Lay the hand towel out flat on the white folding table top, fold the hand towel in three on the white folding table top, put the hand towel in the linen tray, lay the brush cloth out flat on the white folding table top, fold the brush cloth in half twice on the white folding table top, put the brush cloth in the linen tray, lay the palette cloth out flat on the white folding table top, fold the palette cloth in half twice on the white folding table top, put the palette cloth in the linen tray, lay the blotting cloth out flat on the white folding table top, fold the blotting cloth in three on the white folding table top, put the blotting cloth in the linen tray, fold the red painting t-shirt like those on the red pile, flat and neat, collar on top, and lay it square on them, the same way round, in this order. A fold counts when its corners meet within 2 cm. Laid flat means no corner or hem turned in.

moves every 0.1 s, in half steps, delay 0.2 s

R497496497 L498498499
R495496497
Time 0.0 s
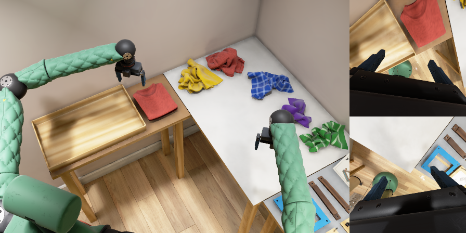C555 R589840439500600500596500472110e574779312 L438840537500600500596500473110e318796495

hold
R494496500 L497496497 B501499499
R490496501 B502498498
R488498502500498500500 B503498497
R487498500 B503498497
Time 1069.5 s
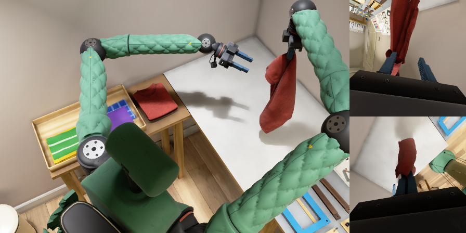C555 R605771505500600500484500401003e604713377 L574808529589529465537499593056e398792542

R499496496502516499500 L508502491
L505498494499498498500
hold
R501496496 L501496496
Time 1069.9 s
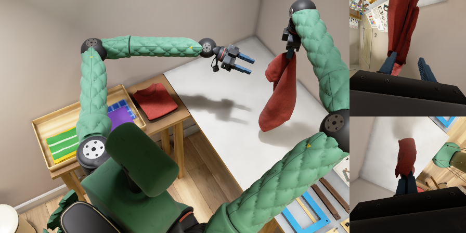C555 R604771505500600500470500405003e603711377 L576809528591526468533500594056e399793542

hold
hold
hold
R500494494 L501496496
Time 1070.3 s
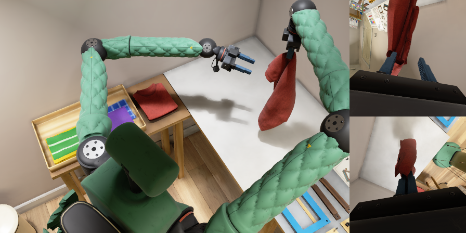C555 R604771505500600500470500405003e603711377 L576809528591526468533500594056e399793542

hold
hold
hold
hold
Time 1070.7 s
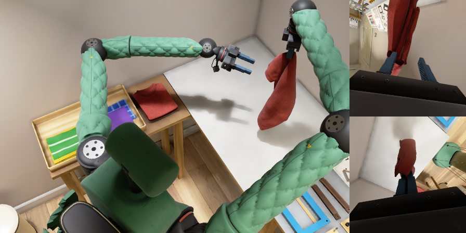C555 R604770505500600500470500405003e603711377 L576809527591526468533500594056e399793542

hold
hold
hold
hold
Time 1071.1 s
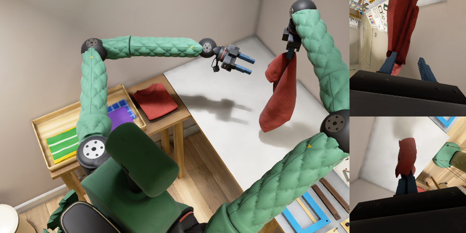C555 R604770505500600500470500405003e603711377 L576809527591526468533500594056e399793542

hold
hold
hold
hold
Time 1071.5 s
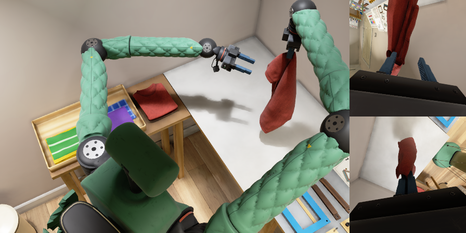C555 R604770505500600500470500405003e603711377 L576809527591526468533500594056e399793542

hold
hold
hold
hold
hold
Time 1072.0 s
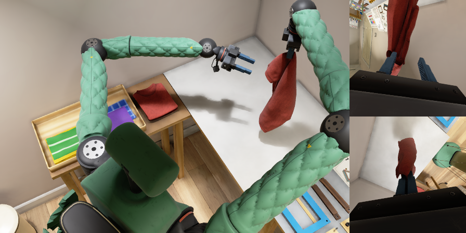C555 R604770505500600500470500405003e603711377 L576809527591526468533500594056e399793542

hold
hold
hold
hold
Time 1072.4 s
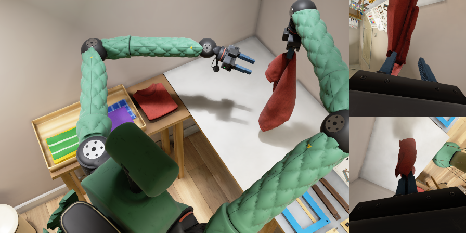C555 R604770505500600500470500405003e603711377 L576809527591526468533500594056e399793542

hold
hold
hold
hold
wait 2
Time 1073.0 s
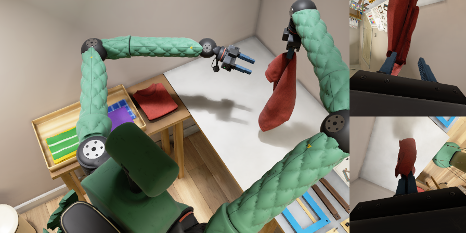C555 R604770505500600500470500405003e603711377 L576809527591526468533500594056e399793542

hold
hold
hold
hold
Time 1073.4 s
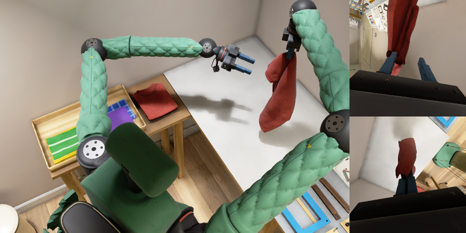C555 R604770505500600500470500405003e603711377 L576809527591526468533500594056e399793542

L516496489501500504495
L533496484503500510490
L542496481505500511500
L541496483505500511496e559464503
L539496484503500510500
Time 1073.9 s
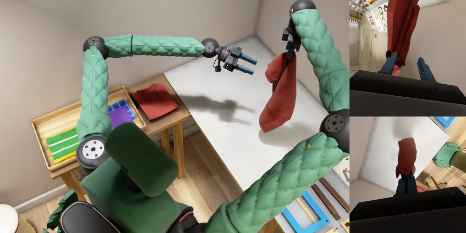C555 R604770505500600500470500405003e603711377 L579808526590529468533501594045e403789542

L536496487503500510495
L536496487505498511500
L535494485505498509500
L524494489504500505500
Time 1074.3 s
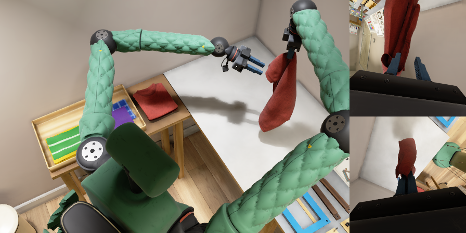C555 R604770505500600500470500405003e603711377 L588809524588536469533501594036e413780542

hold
L499496496501500502500
hold
hold
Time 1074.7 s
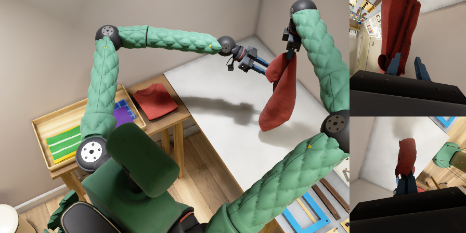C555 R604770505500600500470500405003e603711377 L593808522586540470533500594036e419775542

hold
hold
hold
L503498495
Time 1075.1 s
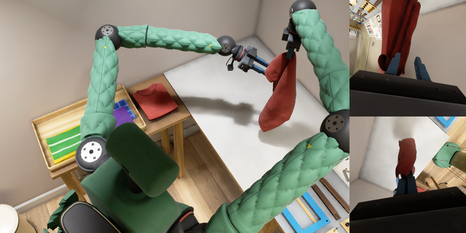C555 R604770505500600500470500405003e603711377 L592808522586541470533500594036e419774541

hold
hold
L499496496
hold
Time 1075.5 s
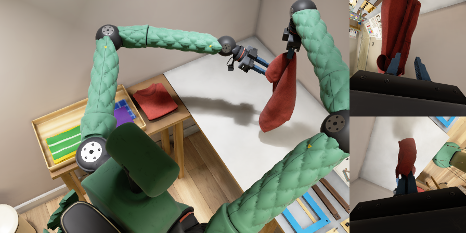C555 R604770505500600500470500405003e603711377 L593808522586541470533500594036e419774541

hold
L512502490
L523510485
L530514483
L531514484
L531512484
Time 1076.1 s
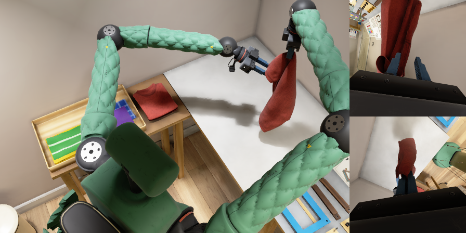C555 R604770505500600500470500405003e603711377 L595810521586541470533500594036e422774541

L528512483
L526512482e544516499
L525512484
L517506488
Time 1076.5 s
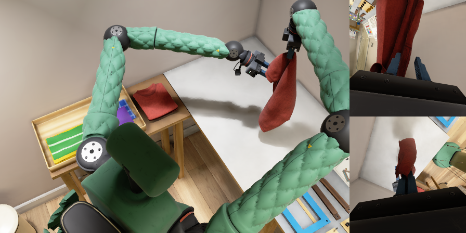C555 R604770505500600500470500405003e603711377 L602813519586541470533500594036e428775541

hold
hold
hold
hold
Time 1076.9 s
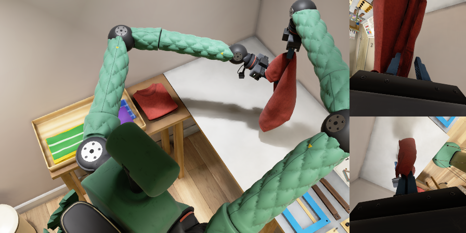C555 R604770505500600500470500405003e603711377 L605816517586541470533500594036e432774541

hold
hold
hold
hold
hold
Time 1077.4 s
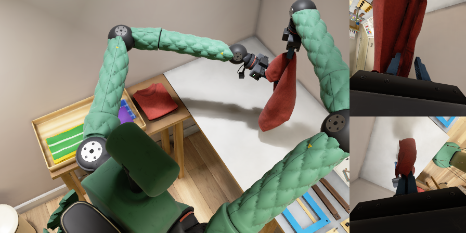C555 R604770505500600500470500405003e603711377 L605815517586541470533500594036e432774541

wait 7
L499496496500500500493
hold
hold
hold
L501496496500500500492
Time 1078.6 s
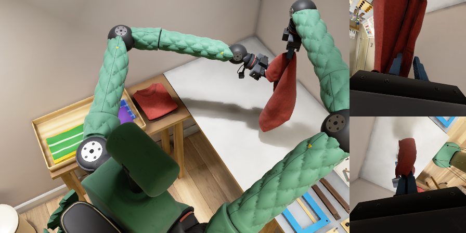C555 R604770505500600500470500405003e603711377 L605815517586541470533500594029e432775541

hold
L499496496502500499492
L498498494
hold
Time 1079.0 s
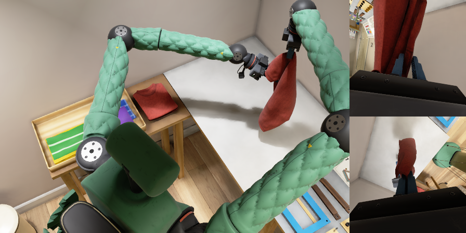C555 R604770505500600500470500405003e603711377 L605815517586541470533501594021e432775541

L501496496
L501496496500500500495
hold
hold
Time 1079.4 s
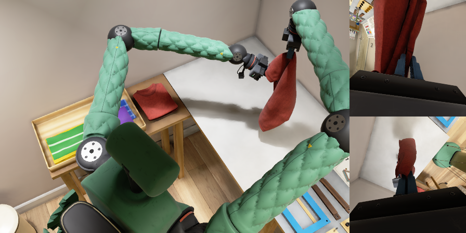C555 R604770505500600500470500405003e603711377 L605815517586541470533500594013e432774541

L501496496500500500495
hold
L498496494
hold
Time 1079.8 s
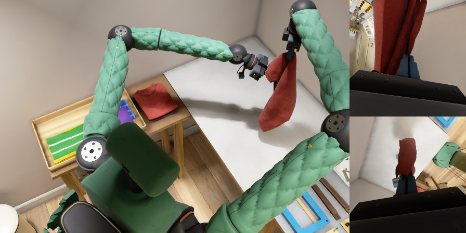C555 R604770505500600500470500405003e603711377 L605816517586541470533500594003e432775541

hold
hold
hold
hold
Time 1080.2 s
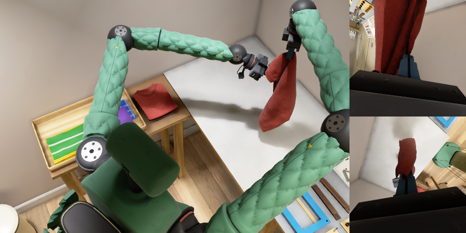C555 R604770505500600500470500405003e603711377 L605815516586541470533500594003e432775541

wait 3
R500498492500488500500 L495494497501504504500
R500502487500476500500 L490492501504506507500
R500504485500470500500 L486490502504508507500
R502502485500470500500e511524516 L488490502504508507500
R500502485500468500500 L488494502504508507500
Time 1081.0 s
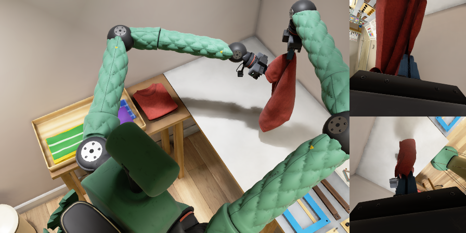C555 R604771504500600500481500402003e604712376 L603815517584544468536500593003e432775541

R500500487500470500500 L488494502502508508500
R502502487500470500500 L487492504502510508500
R502502485500470500500e512522513 L487490506505510509500
R500504485501470502500 L489492503505508509500
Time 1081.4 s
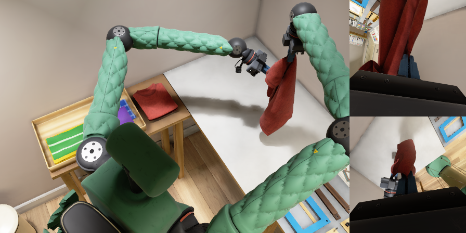C555 R605772502500600500503500400003e607714374 L601814518580549464541500591003e431775541

R498502486500470500500 L487490500504508507500
R499502484500470500500 L485492500504508507500
R497502484500470500500e510522512 L484490503504508507500
R497502484500470500500 L485488505505510509500
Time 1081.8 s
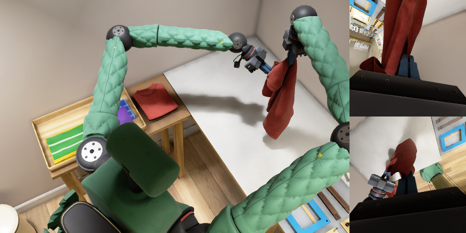C555 R605773500500600500526500403003e610716372 L598813520574554461547499588003e430775541

R497502484500470500500 L485486505507510510500
R499504482500470500500 L484484503508510512500e524484495
R498504480500470500500 L484484503510510512500
R496502480500470500500e511518507 L482484503510512512500
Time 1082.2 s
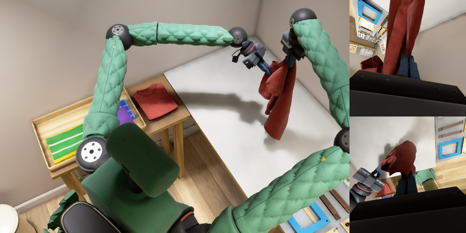C555 R604774497500600500546500411003e612718370 L595811521568561458553499585003e430773541

R494504481500470500500 L482484501510512512500
R494506481500470500500 L480484502510510512500
R496506480500470500500 L480484504510510512500
R497504482500470500500 L480482504508510514500
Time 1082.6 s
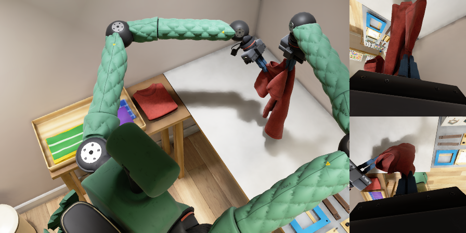C555 R603776494500600500565500424003e615720367 L591808522559569457560499580003e431768540

R497502482501470502500e509520510 L482482503508510514500
R497504482500470500500 L482482503510512512500
R496504480500468500500 L482482503510512512500
R494506481500470500500 L482482501510510512500
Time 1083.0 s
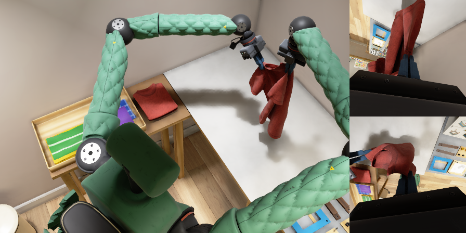C555 R603777491500600500580500440003e617723364 L587805524549576458565499576003e433763539

R494506481500470500500 L484482501512510511500
R494508481500470500500e511520507 L484480501514512512500
R496506478500470500500 L483480499514512512500
R496506480500470500500 L480480498514510512500
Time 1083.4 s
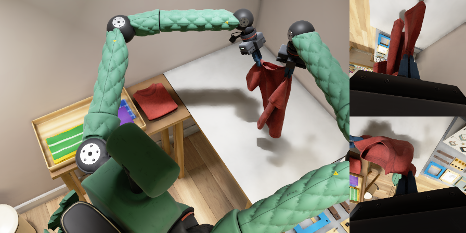C555 R602779488500600500592500460003e620726362 L583802525539583461571499570003e434758537

R494508481500470500500 L480480498514510512500
R492506481500470500500 L481480499514512512500e529474487
R492506481500470500500 L481480499516512512500
R492506481500468500500e509518508 L480478498516512512500
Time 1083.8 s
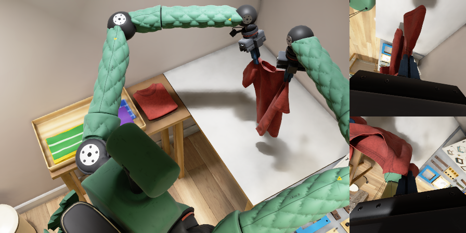C555 R601781484500600500598500481003e623728359 L579799525529590467577499564003e436752535

R493506483500470500500 L482480497514512512500
R493506483500470500500 L485480498514510512500
R493510483501470502500 L487480498516510510500
R493508483502470501500e511522501 L486480496516508510500
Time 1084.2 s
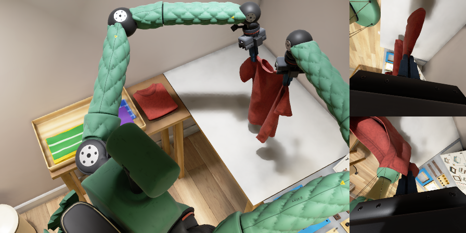C555 R599783481500600500600500504003e625730356 L576795526518595475582499557003e438745532

R491506484504470501500 L484482496516508510500
R489506484504470501500 L484480494516508510500
R490506486504470501500 L484482494516508510500
R490508488502470501500 L487482491516508510500
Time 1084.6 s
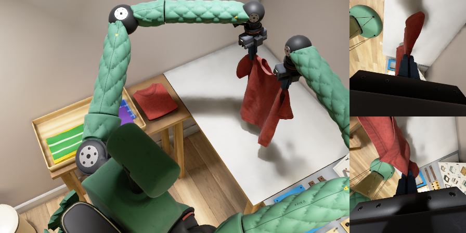C555 R598785479499600502597500523003e627734353 L574792525511598484585499552003e440740529

R491508490502472501500e510520505 L489482493515508508500
R493504492502482501500 L493488496510506505500
hold
hold
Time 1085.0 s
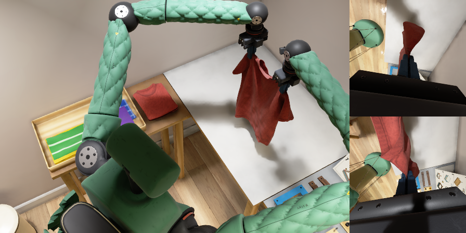C555 R596788476498600504589500545003e629737351 L571788524503600495588500547003e442734527

hold
hold
R498496499
R496496501 L494496500
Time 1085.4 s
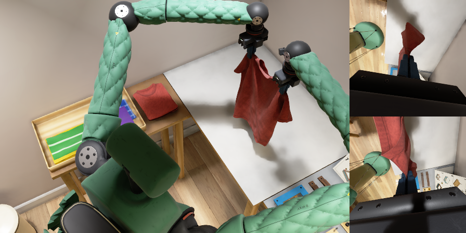C555 R596788476498600504589500546003e630738350 L571788524503600496589500546003e442733526

hold
R496498499
hold
hold
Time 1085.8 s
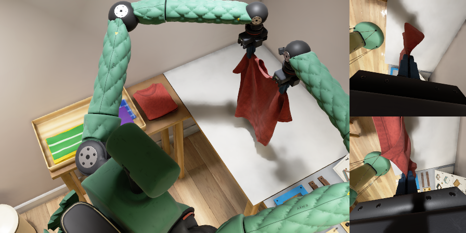C555 R596788476498600504589500546003e630738351 L570788524503600496589500546003e441733526

hold
hold
hold
hold
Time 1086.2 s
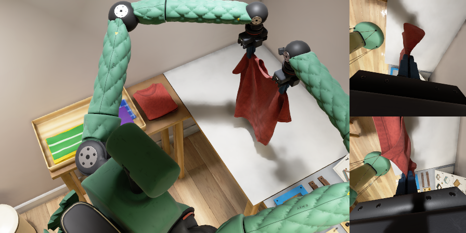C555 R596788476497600504589500546003e630738351 L570788525503600496589500546003e441733526

hold
hold
hold
hold
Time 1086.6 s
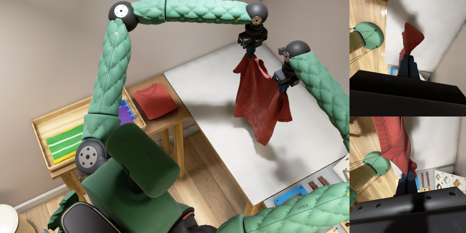C555 R596788476498600504589500546003e630738351 L570788525503600496589500546003e441733526

hold
hold
hold
hold
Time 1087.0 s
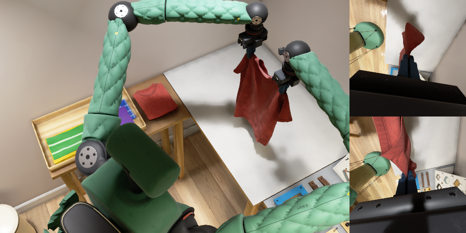C555 R596788476497600504589500546003e630738351 L570788525503600496589500546003e441733526

hold
hold
hold
hold
hold
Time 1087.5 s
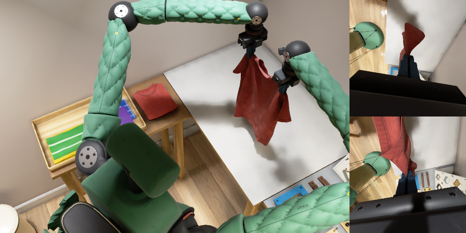C555 R596788476498600504589500546003e630738351 L570788525503600496589500546003e441733526

hold
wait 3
R478496488 L476496490
R460496477498500499500 L456498480502500501500
R448496472e494494508 L444496475e471500502
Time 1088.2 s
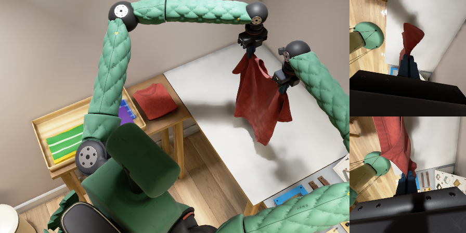C555 R596788476498600504589500546003e630738351 L570788525503600496589500546003e441733526

R445496471498500499500 L444496475502500501500
R448498472498500499500 L447498476502500501500
R450500473496500499500 L449500478
R453502475496500499500e494494514 L452502479503500503500
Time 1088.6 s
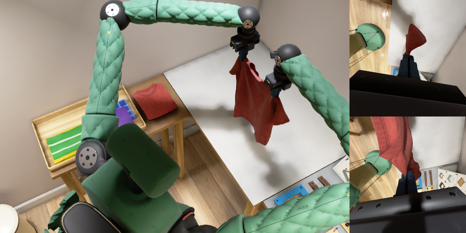C555 R587788471498600503589500546003e629735349 L561788520502600498589499547003e432732527

R450504473498500499500 L450502480
R448502472 L447502478e470500503
R450502471498500499500 L447500478
R448504472 L449502476
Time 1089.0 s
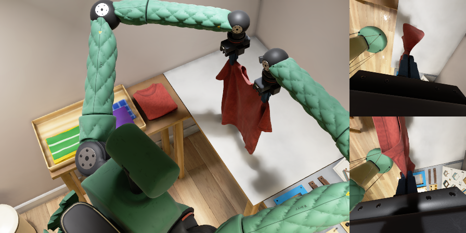C555 R576789466500600501589500546003e627733349 L550789516501600500589499546003e423732527

R450508473 L451506475
R453508475e497500509 L453508475
R455508474 L453508475
R453508470 L450508473e471508502
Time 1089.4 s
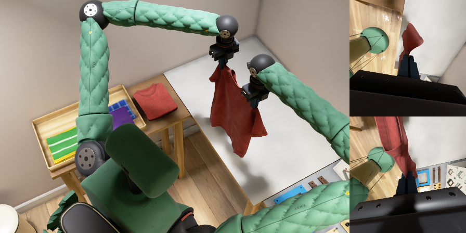C555 R566790460501600500589500546003e626731350 L539790512501600500589499547003e413732528

R453508470 L450506473
R453510470 L451508475
R456514473e498502513 L454512478
R460522477 L459520481
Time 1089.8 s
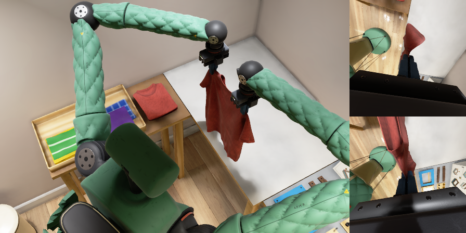C555 R556793455501600500589500546003e625729350 L529793507501600500589499546003e404734528

R464528477 L463530480
R466534479 L465538479e485518505
R471536481 L469538480
R476540484e502514520 L476540482
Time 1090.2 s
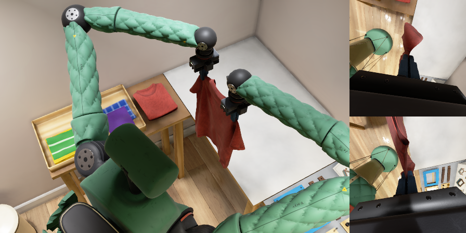C555 R547798451500600500589500546003e624729352 L520798503501600500589499546003e396738528

R479544487 L481544487
R487546491 L489544491
R494550493 L493546492e512516511
R499554496 L498552494
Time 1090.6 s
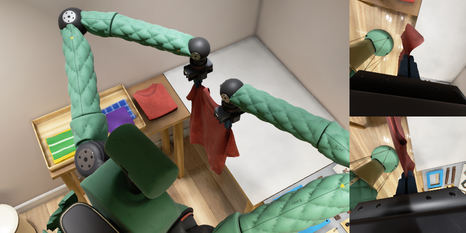C555 R542807448500600499589500546003e624730356 L514807500501600500589500546003e392742529

R499550498 L500548494
R499532496e504520513 L500530494
hold
L499494496502500499500
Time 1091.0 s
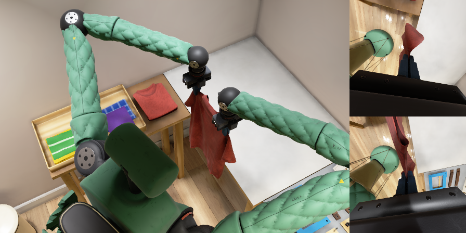C555 R541818448500600499589500546003e626735360 L514818499501600500589500547003e393745531

hold
hold
hold
hold
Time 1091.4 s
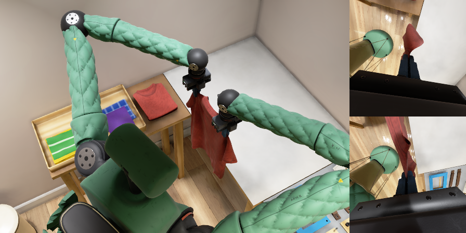C555 R540819448500600499589500546003e626735360 L513819499501600500589499546003e392746531

R503498497 L503498497
R503498497 L503498497
hold
R501498496
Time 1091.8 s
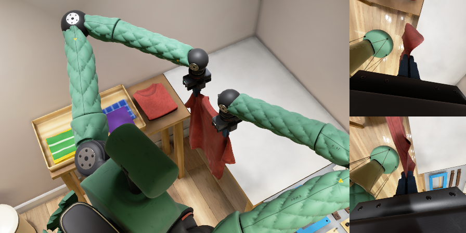C555 R541819448500600499589500546003e626735360 L514819499501600500589499547003e393746531

L501496496
hold
hold
hold
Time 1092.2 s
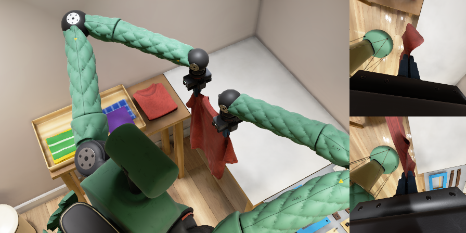C555 R541820448500600499589500546003e626735359 L514819499501600500589499547003e393746531

hold
hold
hold
hold
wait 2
